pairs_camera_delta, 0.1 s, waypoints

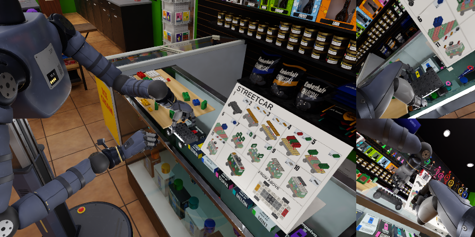R -79 90 914, 77 18 61, 45 -84 -32, 0, tips 21 44 80, 17 48 125, 6 43 74, -10 40 66, -22 39 60. L 23 32 1017, 0 82 58, -85 30 -43, 57, tips 15 3 125, 15 -96 126, 6 -43 74, -10 -40 66, -21 -39 59. Base. Camera 674, 0 -82 -58

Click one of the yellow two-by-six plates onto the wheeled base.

R: position x=+0 y=+0 z=+0 rotation rx=-0.3 ry=-0.1 rz=+0.3 thumb thumb_x=+0 thumb_y=+1 thumb_z=+0 index index_x=+0 index_y=-1 index_z=-1 middle middle_x=+0 middle_y=+0 middle_z=+0 ring ring_x=+0 ring_y=+0 ring_z=+0 little little_x=+0 little_y=+0 little_z=+0 | L: position x=-10 y=-37 z=+35 rotation rx=+0.1 ry=+0.4 rz=-0.1 grip=+1 thumb thumb_x=+0 thumb_y=+0 thumb_z=+0 index index_x=+0 index_y=-1 index_z=+0 middle middle_x=+0 middle_y=-1 middle_z=-1 ring ring_x=+0 ring_y=+0 ring_z=+0 little little_x=+0 little_y=+1 little_z=+0 | base forward=+0 left=+0 turn_left=+0.1
